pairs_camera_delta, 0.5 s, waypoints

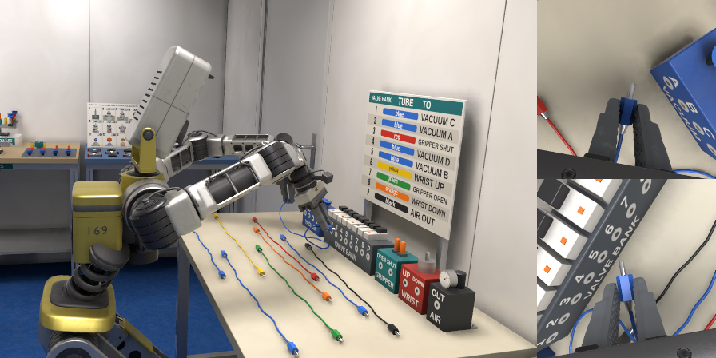R 166 131 1575, 45 88 14, -43 36 -83, 15. L 70 67 1872, 11 86 50, 88 15 -46, 15. Base. Camera 521, 6 -98 -19

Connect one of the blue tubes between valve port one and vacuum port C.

R: position x=-28 y=-16 z=+87 rotation rx=+10.8 ry=-31.7 rz=-7.7 grip=-3 | L: position x=+16 y=+13 z=-50 rotation rx=-2.2 ry=+33.0 rz=+6.4 grip=-3 | base forward=+0 left=+0 turn_left=+0.0
